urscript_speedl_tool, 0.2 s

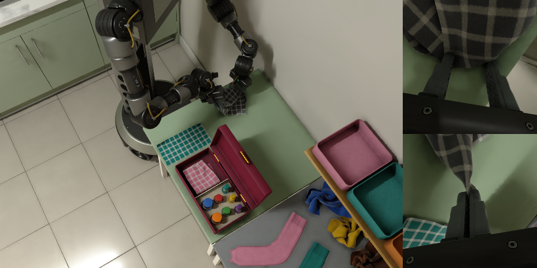R 146 1649 867, 47 85 -25, 87 -49 -5, 3. L 250 1737 1025, 1 100 0, -66 1 75, 40. Base. Camera 1753, 3 91 40, 100 -3 0

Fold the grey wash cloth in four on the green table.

speedl(in_tool([-0.018, -0.053, -0.013, 0.00, 0.00, 0.00]), a=5) # right
rq_move(251) # right
speedl(in_tool([0.000, 0.000, -0.005, 0.00, 0.00, 0.00]), a=5) # left
rq_move(163) # left
set_base([0.000, 0.000, 0.00])
